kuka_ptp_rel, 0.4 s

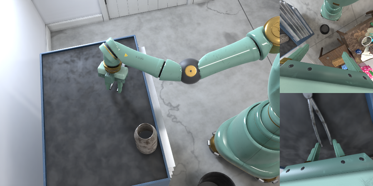R joints 78 33 74 49 92 122 47, 435 -700 984, 25 6 -97, -26 96 -1, 42. L joints 147 -2 -102 59 -89 133 -167, 411 -28 1349, 0 0 -100, 0 100 0, 110. Torso joints 347. Camera 764 -281 1946, -34 -29 -89, -55 83 -6

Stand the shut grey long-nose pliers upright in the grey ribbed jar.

R: PTP_REL {A1 3.92, A2 -6.65, A3 5.30, A4 19.35, A5 -4.53, A6 14.44, A7 -16.96}
R: GRIP(32.0)
L: PTP_REL {A1 -0.04, A2 -0.16, A3 -0.06, A4 -0.21, A5 -0.02, A6 0.05, A7 -0.11}
